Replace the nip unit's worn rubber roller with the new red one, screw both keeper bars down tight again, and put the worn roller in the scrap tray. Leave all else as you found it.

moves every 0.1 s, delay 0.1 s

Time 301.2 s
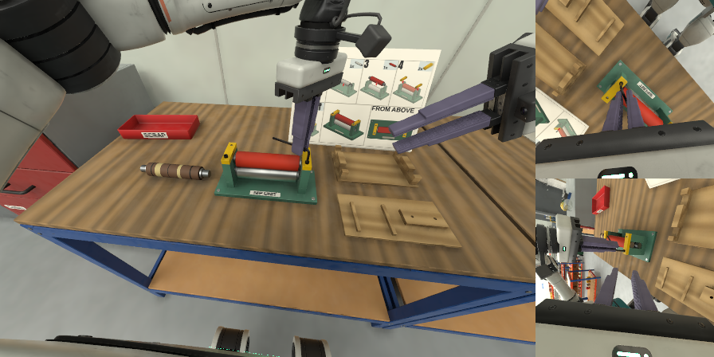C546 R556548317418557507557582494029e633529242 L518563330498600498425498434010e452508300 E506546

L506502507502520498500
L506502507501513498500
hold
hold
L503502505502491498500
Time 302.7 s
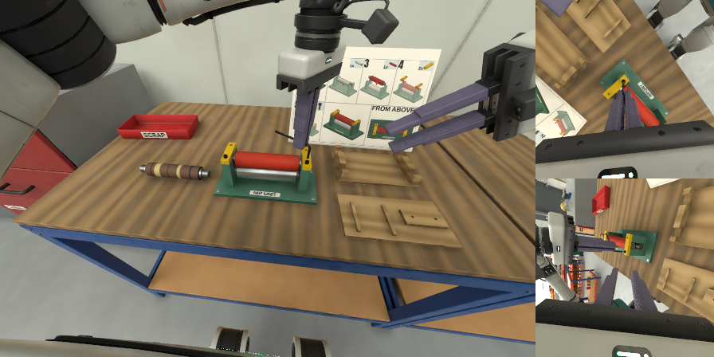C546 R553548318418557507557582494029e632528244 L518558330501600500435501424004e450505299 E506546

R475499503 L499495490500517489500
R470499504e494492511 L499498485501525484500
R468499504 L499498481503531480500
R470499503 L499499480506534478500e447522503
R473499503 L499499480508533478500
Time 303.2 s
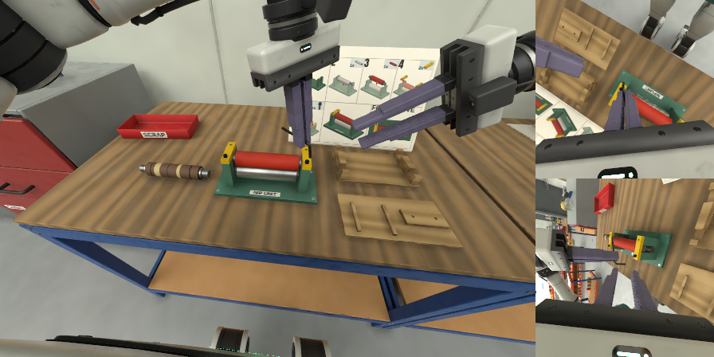C546 R537547319418557506557582494029e629524251 L518555322528596499412525459004e427512301 E506546

R477499503 L499499481510529480500
R482499502 L499500485510524482500
R488499501 L500500490507516488500
R493500501 L500500494504510493500
R497500501 L500500497502505497500
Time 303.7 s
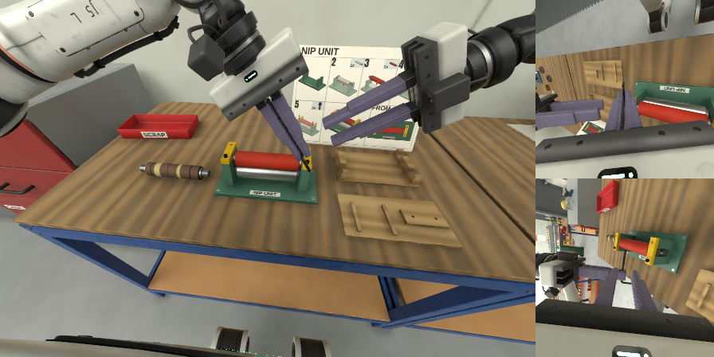C546 R527547321418557506557582494029e626522256 L517555315556583495417556505004e411524300 E506546

hold
hold
hold
R496502500
R491505501
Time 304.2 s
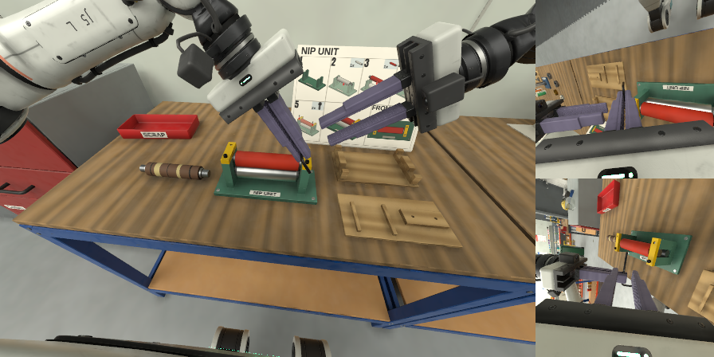C546 R526547321418557507557582494029e626522256 L517555314557582495418557508004e410524300 E506546

R486509502500501500500
R483512503
R484511502
R486509502
R490507501
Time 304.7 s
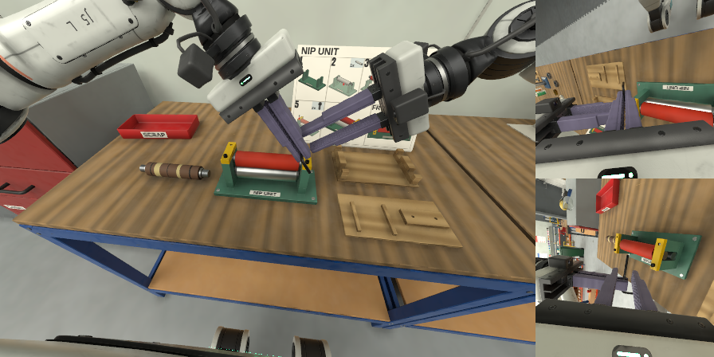C546 R518552322418557507557582493029e623523261 L517555314557582495418557508004e410524300 E506546

R493505500
R496503500
hold
hold
R500500500501501500470
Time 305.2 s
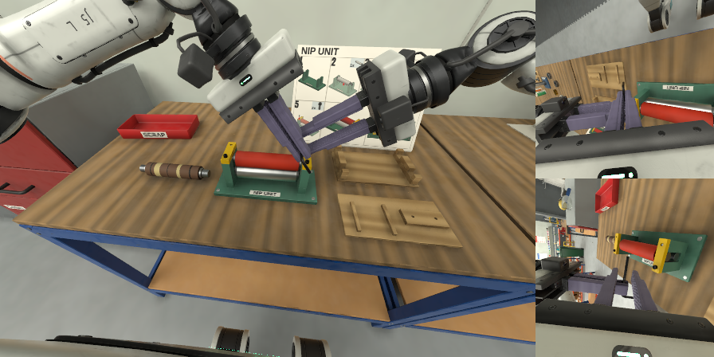C546 R516554322418557507557582493029e622523262 L517555314557582495418557508004e410524300 E506546

hold
R500500500500500500500
hold
hold
hold
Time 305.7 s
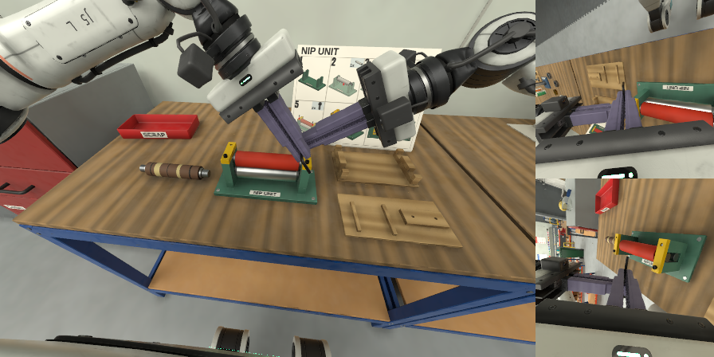C546 R516554322418557508557582493004e622523262 L517555314557582495418557508004e410524300 E506546

hold
hold
L500501500500500500528
hold
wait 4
R503501500 L498496500
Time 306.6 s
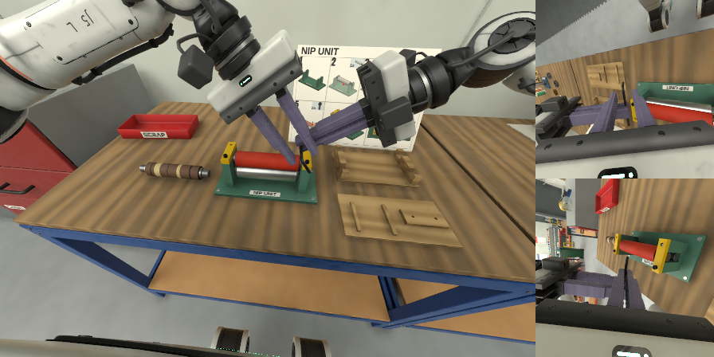C546 R515554322418557508557582493004e622523262 L517555314557582495418557508032e410524300 E506546

R509501499 L495491500
R519502497501499499500 L489486501499498501500
R529505495503497497500e511501483 L483483502496494502500
R532509493508493492500e509500485 L481486503492486505503
R527512490515486485500e504497492 L482496505487477509500
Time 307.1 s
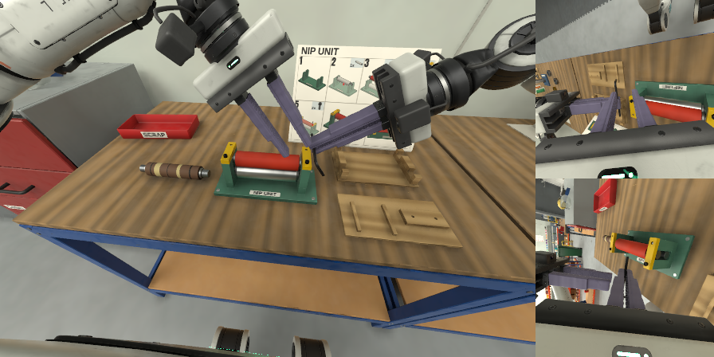C546 R525556321420559508559580499004e627524255 L511549315555583495417555499032e407520298 E506546

R524516488519480479500e499492498 L482504508483469513506
R523517487520475476500e496489502 L481508510481462515500
R524517486520472475500e495490504 L480508509482457516503
R525516486518470475500e494489505 L479508509484454516500
R526516485515468475500e493489506 L478508509486453516504
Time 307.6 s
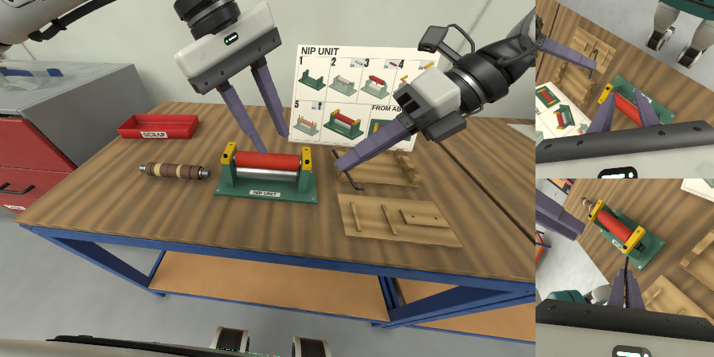C546 R539564314448585505573542553004e625519255 L501551319534594497432523430041e411510296 E506546

R527516484512466475500e492489507 L478507510489452516500
R527515485509465476500e492491508 L478506510492452515503
R526514486505465477500e491491510 L477506510494452515500
R522516488503469480500 L477506510497451514503
R517519490501476484500 L478506509500450514500
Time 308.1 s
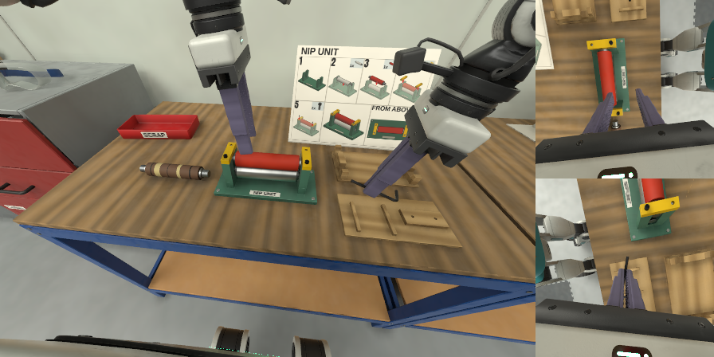C546 R554573306488599501532503595004e621515260 L488555325507600499514498401051e417501293 E506546

R511526492500484490500 L477506508503450514503e514483493
R505534496499492495500 L478506509506451514500
R501534498 L479505510508452514504
R499527500 L479505510510452513500
R500519500 L478506509514452513503
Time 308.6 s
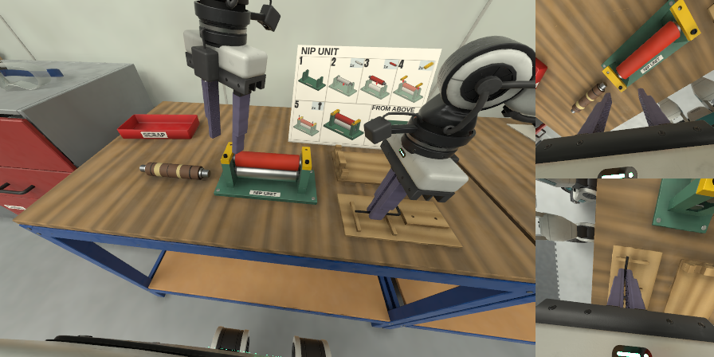C546 R557588303502600500511500599004e621520263 L476558330480598502587519454058e426493290 E506546

R500512500 L478505509517453513500e518488495
R499507500 L479505510519454512503e520489495
R499503500 L480505510521455512500
L479506510524456511503
L479505510527458511500
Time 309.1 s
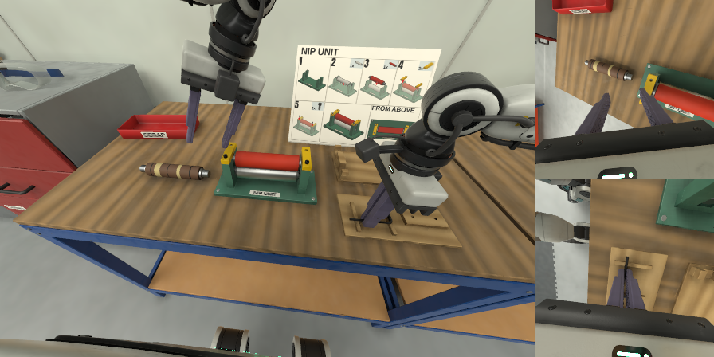C546 R557593303501600500512500599004e621522263 L464561336454589505579539547067e436489289 E506546

L479504509528460511503
L480503509529462511500
L480507508526468509500
L481514506521477506500e503509507
L483521505514486504500e496512509
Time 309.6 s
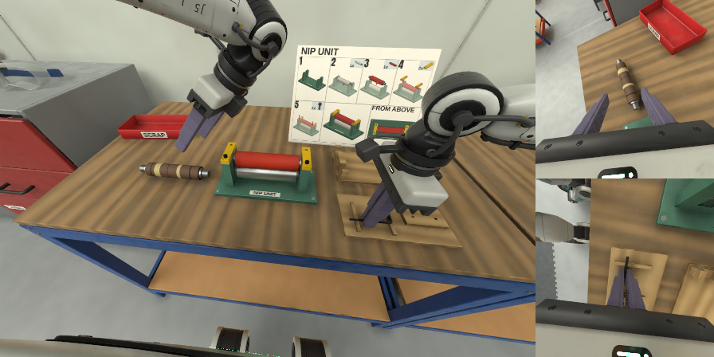C546 R557593303501600500512500599004e621522263 L452564340433574507521509597070e444490290 E506546

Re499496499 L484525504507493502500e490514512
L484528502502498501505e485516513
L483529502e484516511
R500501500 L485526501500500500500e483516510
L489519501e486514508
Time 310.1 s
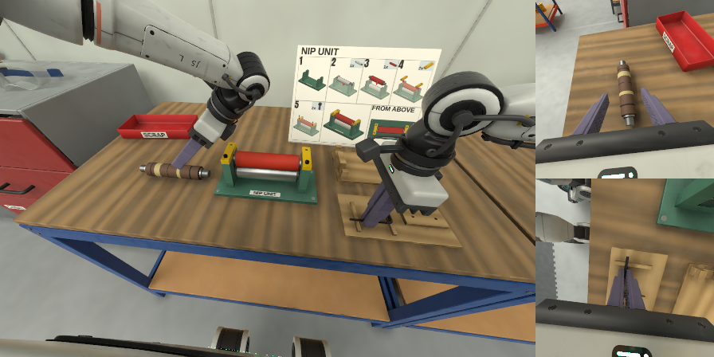C546 R557593303501600500512500599004e621521263 L443579342430571508511500599070e437498296 E506546

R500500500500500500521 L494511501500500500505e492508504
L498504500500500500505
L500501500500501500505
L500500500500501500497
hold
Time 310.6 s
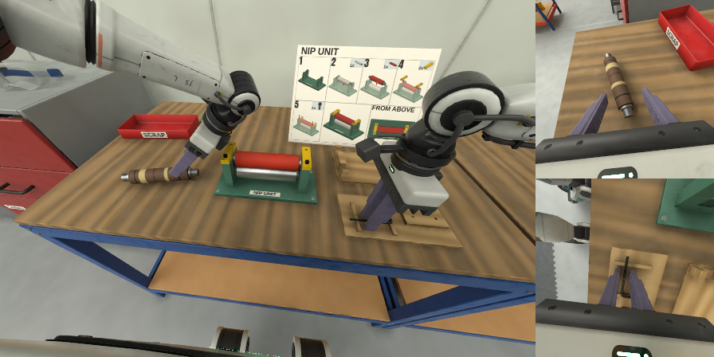C546 R557593303501600500512500599025e621521263 L441583342430571508512500599072e435500297 E506546

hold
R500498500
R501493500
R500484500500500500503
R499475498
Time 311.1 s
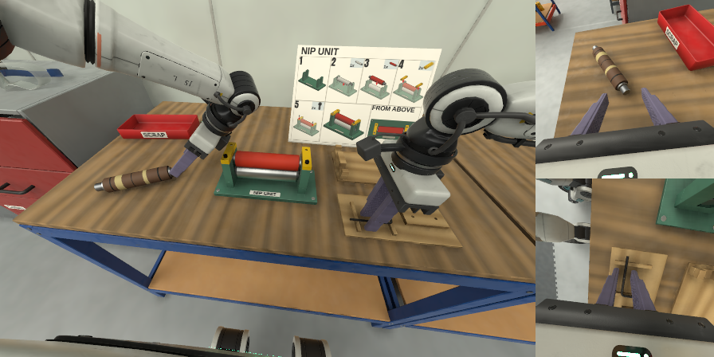C546 R557591303501600500512500599025e621520262 L441583342430571508512500599072e435500297 E506546

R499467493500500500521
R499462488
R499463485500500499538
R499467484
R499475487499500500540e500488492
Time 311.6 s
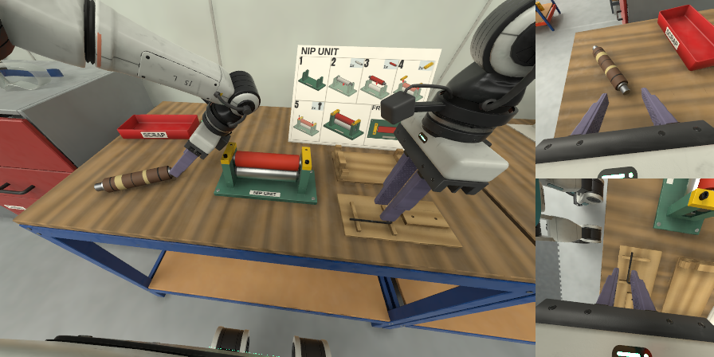C546 R557572298502600501512499599026e621513259 L441583342430571508512500599072e435500297 E506546

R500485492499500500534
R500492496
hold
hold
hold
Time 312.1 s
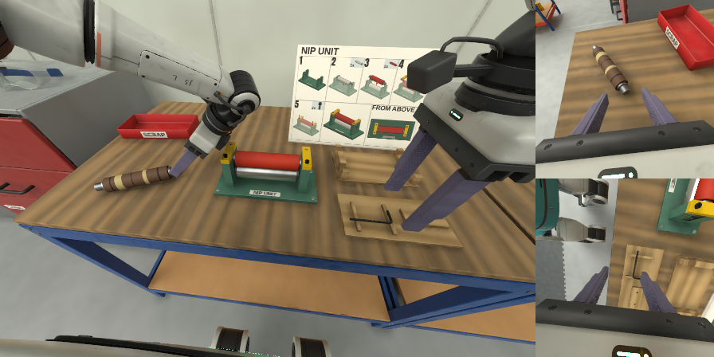C546 R557566294502600500512500599069e621510257 L441583342430571508512500599072e435500297 E506546

L497499499500498499500
L492497498500495499500
L485495497500491499500
L478494496500487499500
L470496493500483499500
